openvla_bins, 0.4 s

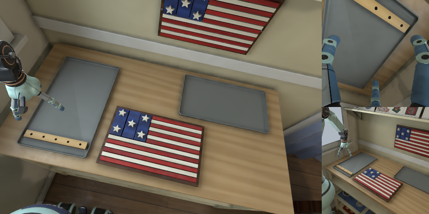R -453 -15 691, -11 46 88, -97 -23 0, 142, tips 0 -82 146, 71 41 147, -71 41 147. Base. Camera 1647, 10 -46 -88

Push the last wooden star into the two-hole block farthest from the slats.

done
